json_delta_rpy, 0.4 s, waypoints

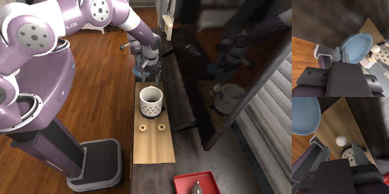R 497 87 1034, 0 0 -100, 87 -49 0, 67. L 457 288 998, 11 -40 -91, 25 -87 41, 7. Base. Camera 396 -478 1540, 9 66 -74, 99 -14 -1

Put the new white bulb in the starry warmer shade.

{"right": {"position": {"x": -0.8, "y": -1.7, "z": -0.1}, "rotation": {"roll": 0.2, "pitch": 0.1, "yaw": -0.2}, "grip": 0.74}, "left": {"position": {"x": -0.1, "y": -0.5, "z": 0.8}, "rotation": {"roll": 0.1, "pitch": -0.1, "yaw": 0.1}, "grip": 0.05}, "base": {"forward": -0.1, "left": 0.0, "turn_left": 0.0}}
